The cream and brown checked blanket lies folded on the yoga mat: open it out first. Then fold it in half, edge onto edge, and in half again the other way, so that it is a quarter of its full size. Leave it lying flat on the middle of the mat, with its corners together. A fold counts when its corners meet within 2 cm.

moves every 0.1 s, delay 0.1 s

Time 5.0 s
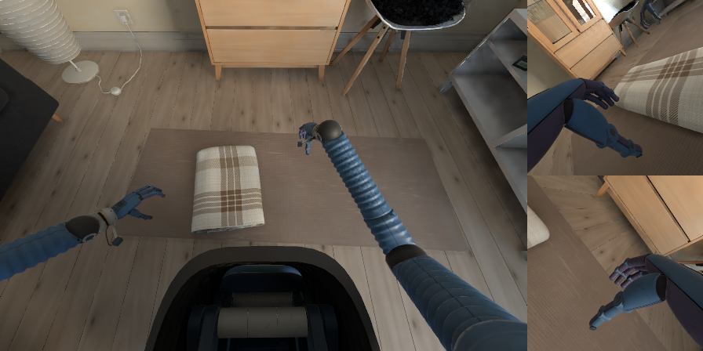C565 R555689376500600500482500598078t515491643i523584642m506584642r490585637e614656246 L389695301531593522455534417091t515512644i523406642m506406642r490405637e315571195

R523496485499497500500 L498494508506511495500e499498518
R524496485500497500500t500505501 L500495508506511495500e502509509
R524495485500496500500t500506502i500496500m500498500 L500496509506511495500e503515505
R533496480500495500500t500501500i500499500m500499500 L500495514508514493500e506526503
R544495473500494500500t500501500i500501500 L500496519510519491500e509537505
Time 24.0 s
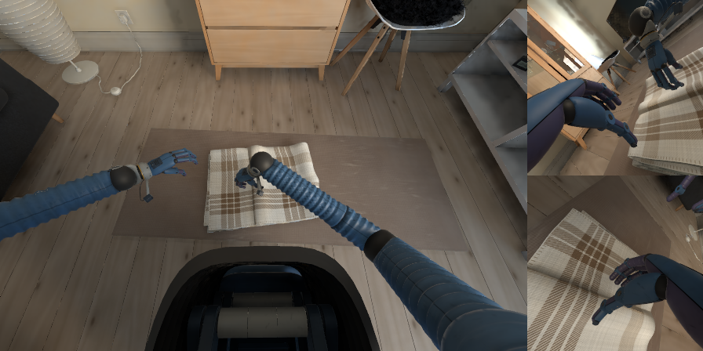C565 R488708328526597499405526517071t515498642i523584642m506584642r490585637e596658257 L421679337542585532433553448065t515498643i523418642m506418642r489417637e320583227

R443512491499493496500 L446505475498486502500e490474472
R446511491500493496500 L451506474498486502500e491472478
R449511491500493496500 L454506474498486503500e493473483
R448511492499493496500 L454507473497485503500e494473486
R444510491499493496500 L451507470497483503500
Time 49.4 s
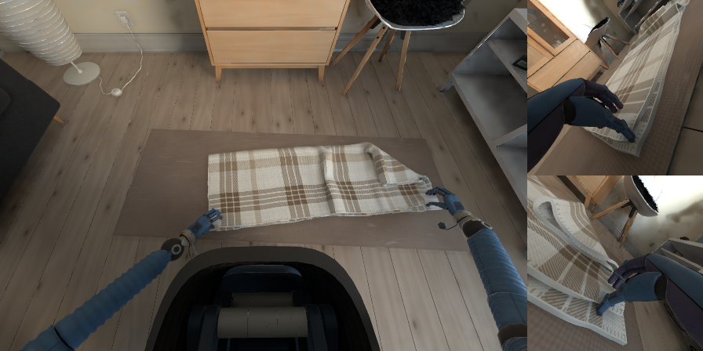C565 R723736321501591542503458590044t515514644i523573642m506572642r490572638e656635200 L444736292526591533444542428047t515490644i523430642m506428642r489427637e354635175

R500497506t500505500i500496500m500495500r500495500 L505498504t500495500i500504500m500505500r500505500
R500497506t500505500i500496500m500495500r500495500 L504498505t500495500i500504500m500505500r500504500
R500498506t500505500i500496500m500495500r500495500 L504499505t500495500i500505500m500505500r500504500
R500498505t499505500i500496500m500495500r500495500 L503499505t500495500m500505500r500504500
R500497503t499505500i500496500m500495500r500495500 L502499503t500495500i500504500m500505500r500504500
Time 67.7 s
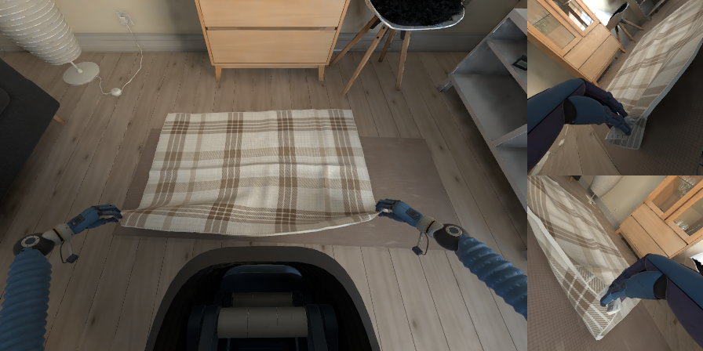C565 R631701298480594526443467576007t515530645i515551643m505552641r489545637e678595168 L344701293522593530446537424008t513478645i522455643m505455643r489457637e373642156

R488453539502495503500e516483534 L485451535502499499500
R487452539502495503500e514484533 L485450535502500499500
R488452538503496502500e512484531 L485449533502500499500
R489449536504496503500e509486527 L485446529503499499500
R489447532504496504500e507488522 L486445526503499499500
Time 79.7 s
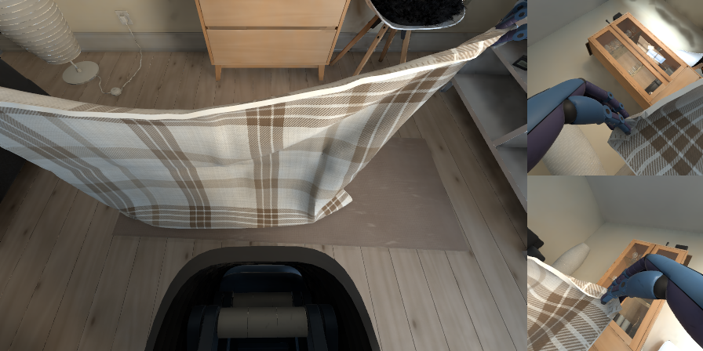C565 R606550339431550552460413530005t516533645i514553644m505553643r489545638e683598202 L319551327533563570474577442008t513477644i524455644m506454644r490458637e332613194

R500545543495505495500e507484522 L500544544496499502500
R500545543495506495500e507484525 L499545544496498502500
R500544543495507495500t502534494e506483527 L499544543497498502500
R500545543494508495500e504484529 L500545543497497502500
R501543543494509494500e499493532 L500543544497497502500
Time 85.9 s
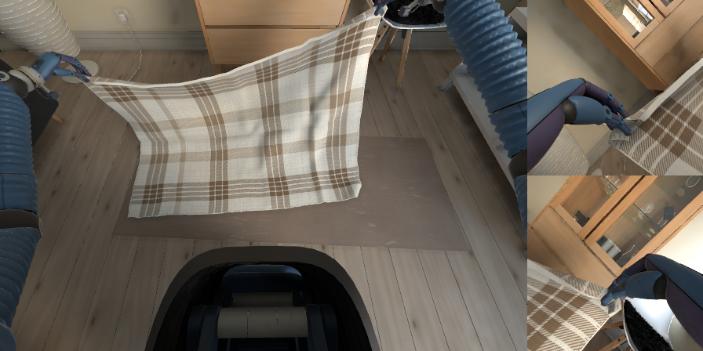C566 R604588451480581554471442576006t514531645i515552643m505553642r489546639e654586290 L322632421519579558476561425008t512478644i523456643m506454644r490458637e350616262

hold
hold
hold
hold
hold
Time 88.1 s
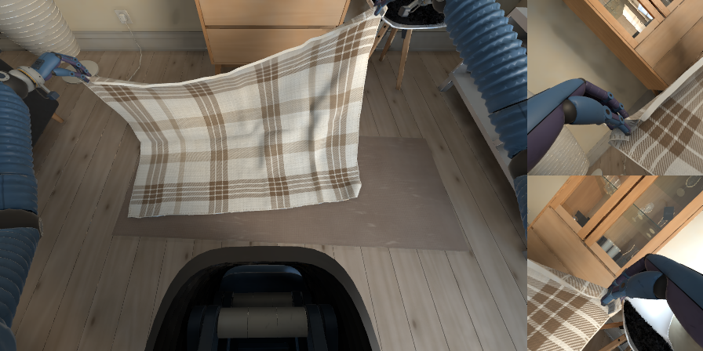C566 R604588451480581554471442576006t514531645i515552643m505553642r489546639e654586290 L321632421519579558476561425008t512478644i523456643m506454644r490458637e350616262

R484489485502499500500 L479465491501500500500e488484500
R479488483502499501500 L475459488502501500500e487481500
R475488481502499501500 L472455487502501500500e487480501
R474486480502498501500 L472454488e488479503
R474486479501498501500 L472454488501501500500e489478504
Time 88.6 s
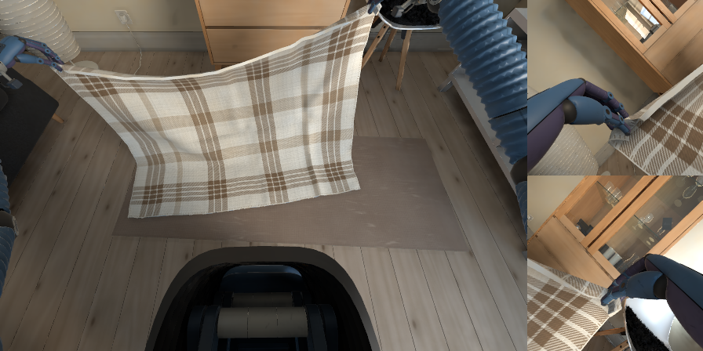C566 R593583443478580557470439574006t514531645i515552643m505553642r489546639e656587287 L309614416520577560476563426008t512478644i523456643m506454644r490458637e344608260

R474486479501498501500 L472454488502501500500e489478505
R473486479502498501500 L471453487502501500500e490477505
R474487480502498501500 L472455487e491476506
R477486482 L472454487502500500500e492475507
R480488484501499501500 L475457488502500500500e493476508
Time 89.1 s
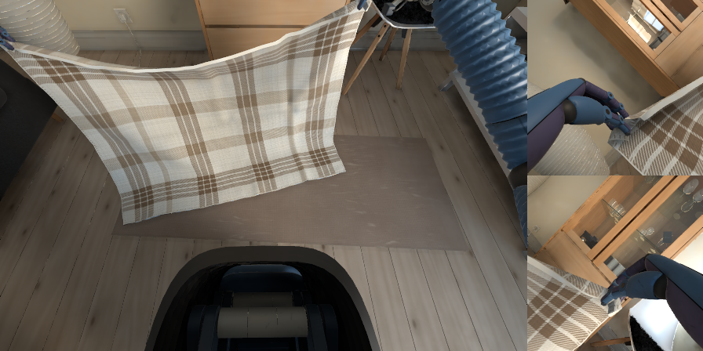C566 R579576433476578558469437571006t514531645i515552644m505553642r489546639e657590285 L295592410522576561475565428008t512478644i523456643m506454644r490458637e337596261

R485491487501499501500 L480466491e495480508
R490494491501499501500 L487477494501501500500e498486508
R495495495 L493486496
hold
hold
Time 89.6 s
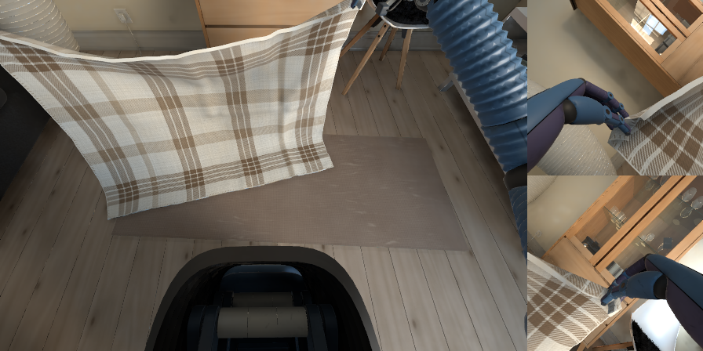C566 R572573428474577558468436570006t514531645i515552644m505553642r489546639e656592285 L287580407523574563475567430008t512478644i523456643m506454644r490458637e334587263

hold
hold
hold
hold
hold
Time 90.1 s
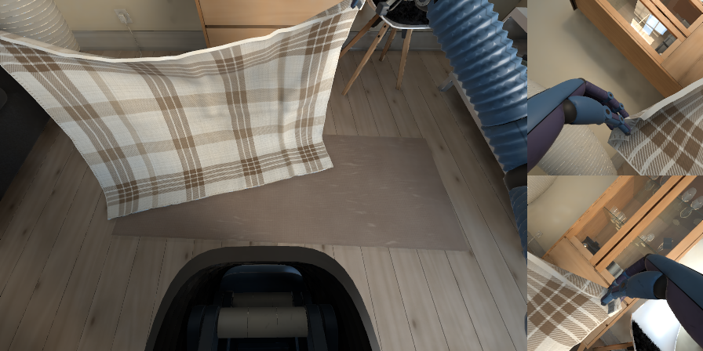C566 R572573428474577558468436570006t514531645i515552644m505553642r489546639e656591285 L287580407523574563475567430008t512478644i523456643m506454644r490458637e334587263

hold
hold
hold
hold
hold
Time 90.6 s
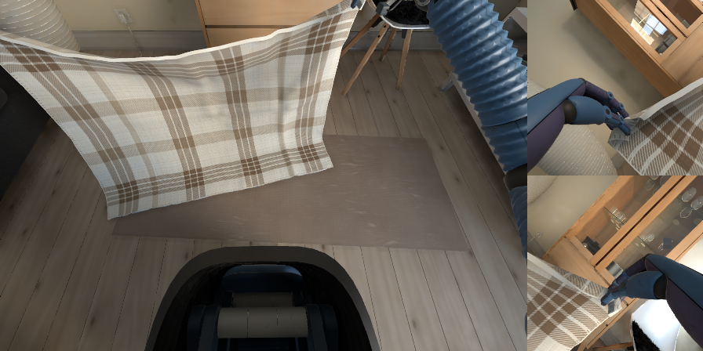C566 R572573428474577558468436570006t514531645i515552644m505553642r489546639e656591285 L287580407523574563475567430008t512478644i523456643m506454644r490458637e334587263

hold
hold
hold
hold
hold
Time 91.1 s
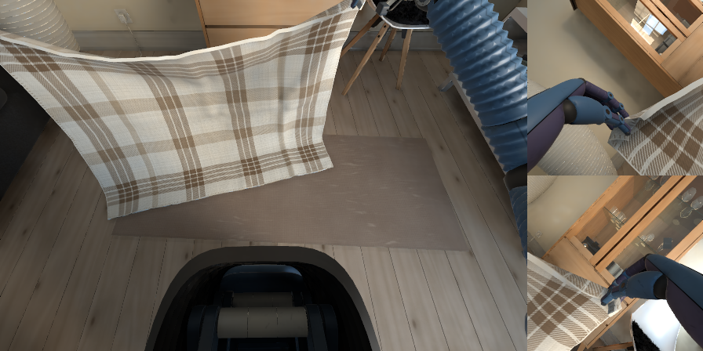C566 R572573428474577558468436570006t514531645i515552644m505553642r489546639e656591285 L287580407523574563475567430008t512478644i523456643m506454644r490458637e334587263

hold
hold
hold
hold
hold
hold
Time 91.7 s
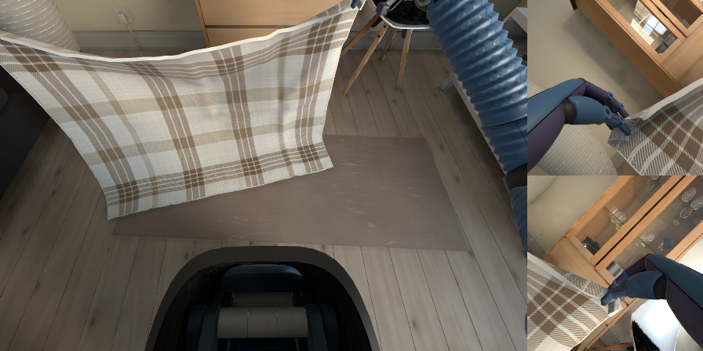C566 R572573428474577558468436570006t514531645i515552644m505553642r489546639e656591285 L287580407523574563475567430008t512478644i523456643m506454644r490458637e334587263

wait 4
R504490491501499500500 L503489490
R508481482502498501500 L506480480501500500500
R513470472503498502500 L509469469503501499500
R515463465503497502500 L511463462503502499500
R517459460503496502500 L513459456503503499500
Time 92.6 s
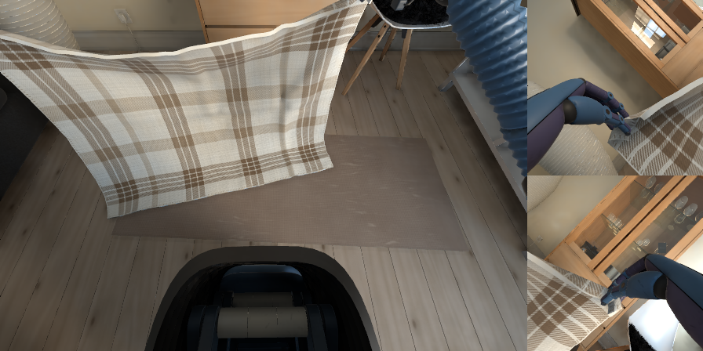C566 R576565420471575560467434567006t514532645i515552644m505553642r489546639e661589280 L290572398524573564475568431008t513478644i523456644m506454644r490458637e331589255

R518456457503496502500 L514456453504503499500
R519456456503496502500e528476469 L514456453504503499500e489501463
R519455457504496502500e527474469 L514455454504503498500e490499466
R519453459504495503500 L515452456504503498500
R518452461504495503500 L515451458504503498500
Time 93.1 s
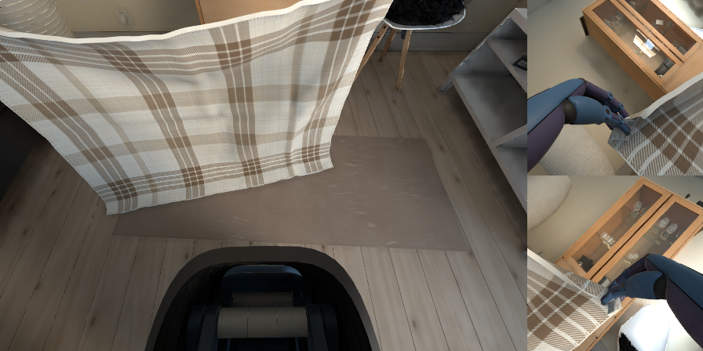C566 R584542398465570562465428560006t515532645i515552644m505553642r489546638e676577265 L297549375528568568474573437008t513477644i524455644m506454644r490458637e324590234

R518450463504496503500 L515447463504502498500
R517447464505496503500 L514444467504502498500
R517446467505496504500 L514441472504502498500
R517445469505497504500e511480480 L515439476505501498500e493482497
R517444471506497504500e509482484 L515437481505501498500e492477498
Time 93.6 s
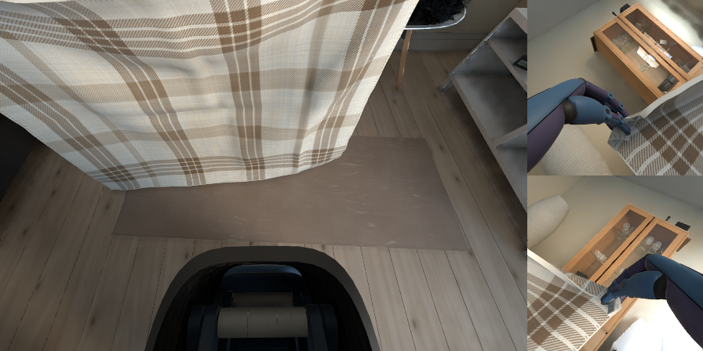C566 R592516380457563565465422552006t515532645i515553644m505553643r489546638e686564251 L304522358533562571475578443008t513477644i524455644m505454644r490458637e321587227

R516442472506497505500e506486488 L514436485505501498500e491472501
R516443474506497505500e503490493 L513436489505500498500e491469501
R516443474506497504500e502491497 L513436490506500498500e492467500
R515448476506497504500e501493500 L512441490506500498500e493468498
R513455479505497504500e500496502 L511449491505500498500e493470497
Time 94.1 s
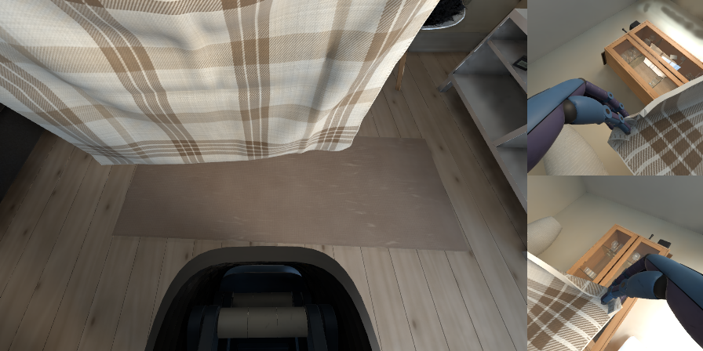C565 R599487367449553568468415542005t515533645i514553644m505553643r489546638e689556244 L311489352535554576478584450007t513476644i524454644m505454645r490458638e316572226

R510466485503498503500 L508461494
R507476489503499502500 L506473495503500499500
R503486494 L503484496
R502494497
hold
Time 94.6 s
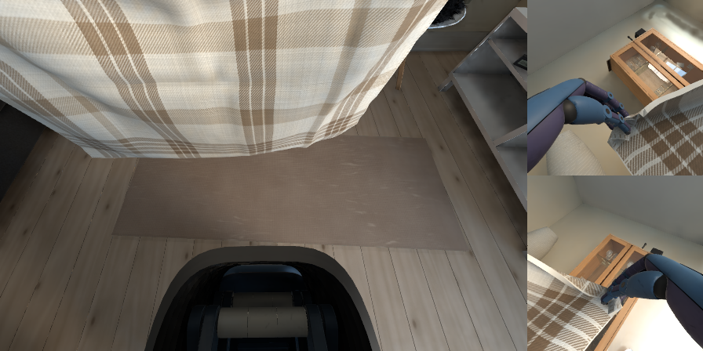C566 R602474361446548569470412537005t515533645i514553644m505554643r489546638e689553245 L314475350536551578479586454007t513476644i524454644m505454645r490458638e313559224

hold
hold
hold
hold
hold
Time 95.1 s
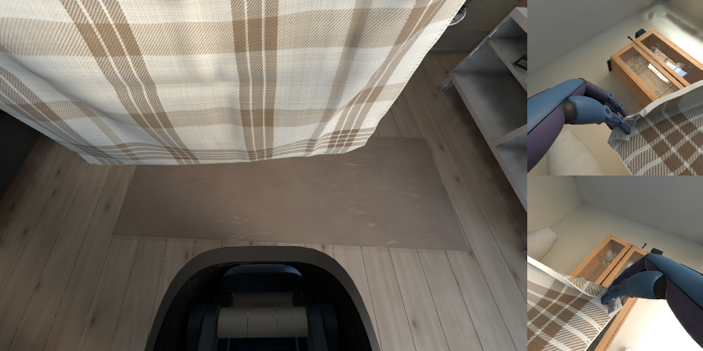C566 R602474361446548569470412537005t515533645i514553644m505554643r489546638e689553245 L314475350536550578479586454007t513476644i524454644m505454645r490458638e313560224

hold
hold
hold
hold
hold
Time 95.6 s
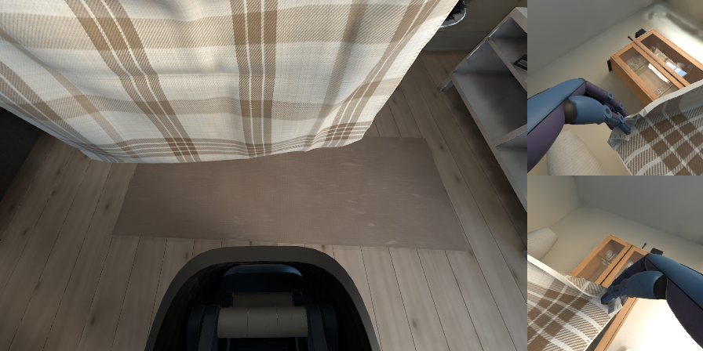C566 R602474361446548569470412537005t515533645i514553644m505554643r489546638e689553245 L314475350536550578479586454007t513476644i524454644m505454645r490458638e313560224

hold
hold
hold
hold
hold
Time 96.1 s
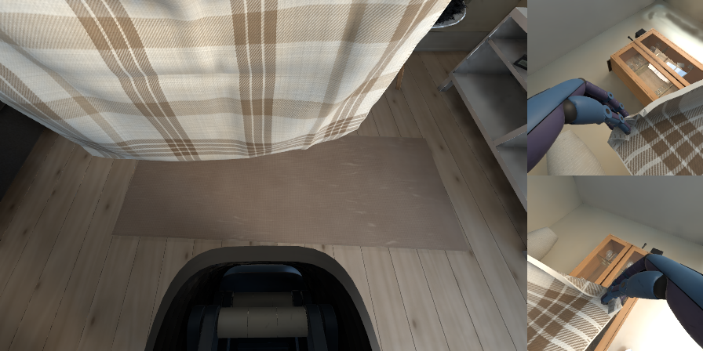C566 R602474361446548569470412537005t515533645i514553644m505554643r489546638e689553245 L314475350536550578479586454007t513476644i524454644m505454645r490458638e313560224

hold
hold
hold
hold
hold
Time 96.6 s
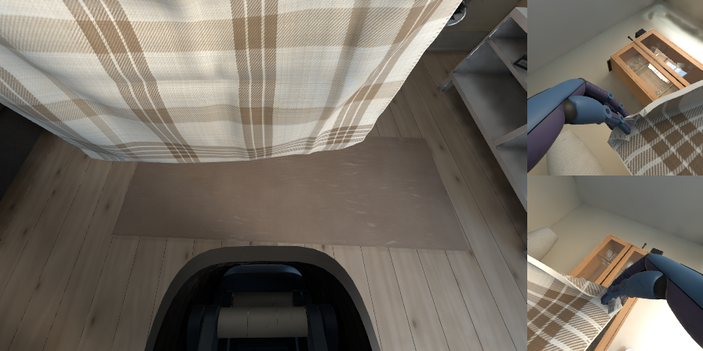C566 R602474361446548569470412537005t515533645i514553644m505554643r489546638e689553245 L314475350536550578479586454007t513476644i524454644m505454645r490458638e313560224

hold
hold
hold
hold
Re497505506
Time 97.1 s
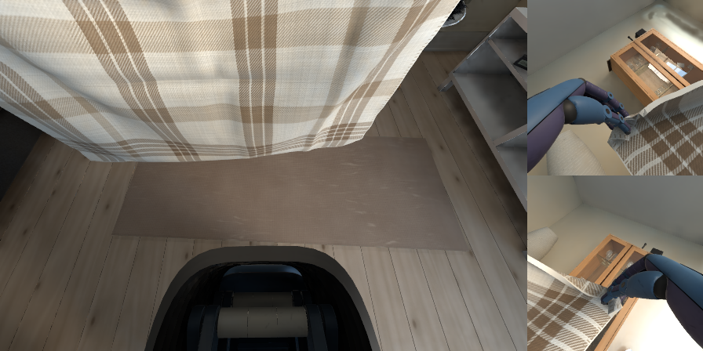C566 R602474361446548569470412537005t515533645i514553644m505553643r489546638e689553245 L314475350536550578479586454007t513476644i524454644m505454645r490458638e313560224

Re494513513
Re492519517
Re490521520
Re489522521
R501497498e487522523
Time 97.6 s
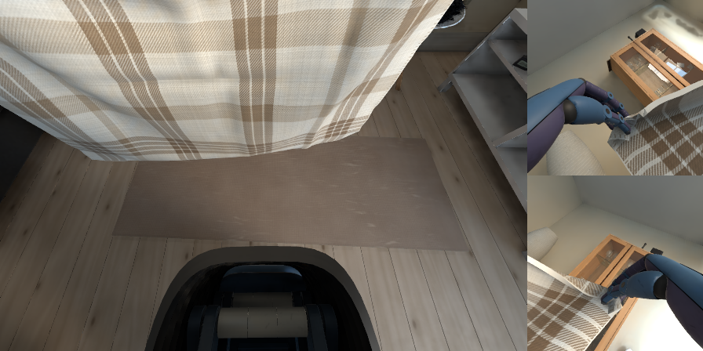C565 R602474361446548569470412537005t515533645i514553644m505554643r489546638e686560251 L314475350536550578479586454007t513476644i524454644m505454645r490458638e314560224

R501498496e488521520 L501496496
R502498486501499501500 L501496486
R503498473501497502500 L501497473
R503497458502496502500 L501496457501500500500
R503498447502495502500 L501497446502500500500
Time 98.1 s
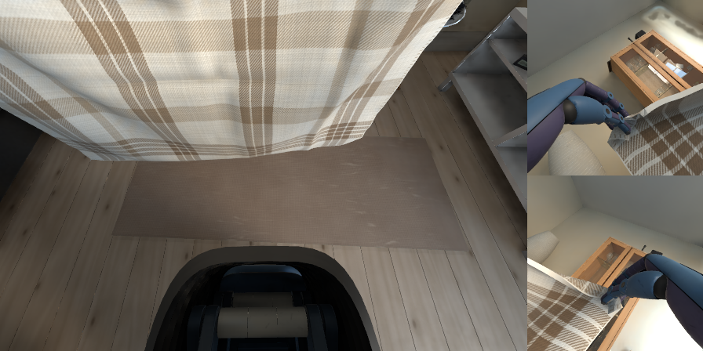C566 R602474354443546568470411535005t515533645i514553644m505554643r489546638e684568254 L314475343536550579479586454007t513476644i524454644m505453645r490458638e314564224

R503499439503494503500e501527477 L501498439
R503500435503493503500e494537488 L501498435
R503502434502492503500 L501500433501501500500
R503508441502493502500 L501509441500501500500e509528498
R502528468500495500500 L501529470497500501500e511532499
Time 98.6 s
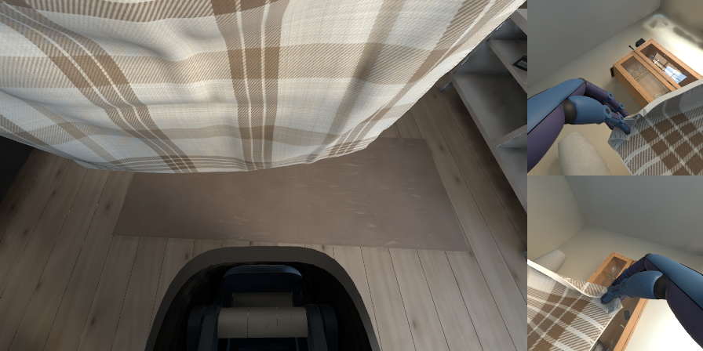C565 R603475321434540564471408528005t516533645i514553644m505554643r489546638e684582244 L314476311536548580480588457007t513476644i524454644m505453645r490458638e319582226

R501548497498496498500 L501547501495500502500e514536501
R501558518497497498500 L501557522494501502500e516537501
R501556526497499497500 L501555527494501503500e515533500
R501555527497500496500 L500554528495500503500e515530499
R501557528496500496500 L500556529495500503500
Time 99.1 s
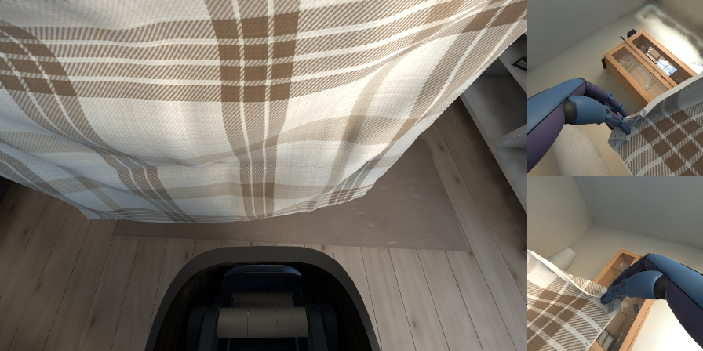C565 R603502324434545560466411529005t516533645i514553644m505553643r490546638e672607243 L315504315535556575477583449007t513476644i524454644m505454645r490458637e326599226

R502556529497500497500 L501555529495500503500
R501556530497500497500 L501554530495500503500
R501555531496501496500 L501554531495500503500
R501554532496502496500 L500553532495500503500
R501553533496503496500 L500552533495499502500
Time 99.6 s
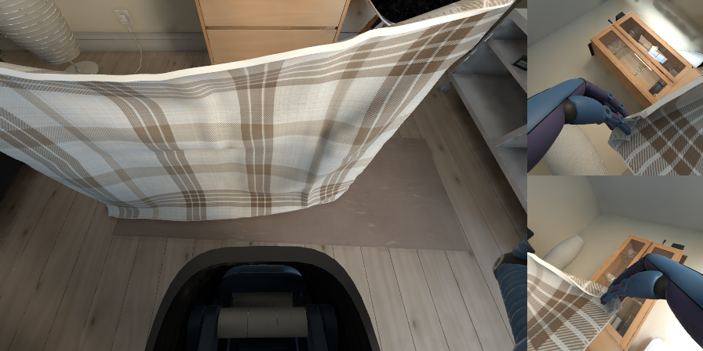C565 R603534341437553557461415536005t516533645i514553644m505553643r490545638e662624238 L314536332532564570474577442007t513477644i524455644m505454644r490458637e334614225

R500553534495503496500 L501551535496498502500
R501551536495504496500 L501550536497499502500
R501550537495505496500 L500549538497499503500
R500548538495506496500 L500548539497498502500
R500547540495507496500e490507507 L500547540497497502500
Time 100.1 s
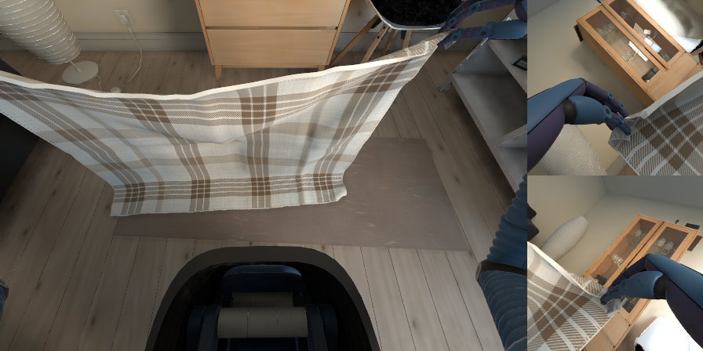C565 R603563361445562556458422546006t516532645i514553644m505553642r490545638e656631235 L314565352529570565472572436008t513477644i524455644m505454644r490459637e340622226

R500547540494507496500e489507510 L501547540497498502500
R500547540494507496500e491505512 L501548540498498502500
R501548541494507495500e491505513 L500547540498498502500
R501548541495507495500 L500547541497498502500
R500546541495507496500 L500546541497497502500
